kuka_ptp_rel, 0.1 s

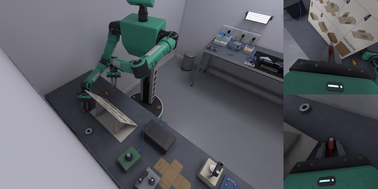R joints 12 22 -14 88 -146 50 -16, 669 -272 867, 65 28 -71, 40 -92 1, 36. L joints 89 -5 -112 109 -122 103 145, 455 -67 1059, 57 29 -77, 45 -89 0, 15. Torso joints 807. Base. Camera 1066 510 1879, -59 -30 -75, -46 89 1

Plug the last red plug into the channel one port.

R: PTP_REL {A1 -0.04, A2 0.02, A3 0.01, A4 0.02, A5 0.06, A6 -0.02, A7 -0.02}
L: GRIP(0.0)
